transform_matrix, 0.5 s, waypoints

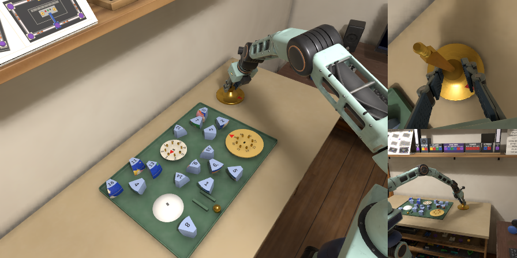R 698 -427 55, 43 -25 -87, -50 -87 0, 38. Base. Camera 198 425 791, 45 -53 -72, -78 -63 -3
matrix: 0.750 -0.499 0.434 0.698 -0.431 -0.867 -0.251 -0.427 0.501 0.001 -0.866 0.055; gripper: 0.038
base: 0.000 0.000 0.000

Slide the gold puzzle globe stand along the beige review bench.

matrix: 0.754 -0.493 0.435 0.649 -0.427 -0.870 -0.247 -0.415 0.500 0.001 -0.866 0.055; gripper: 0.029
base: 0.000 0.000 0.001
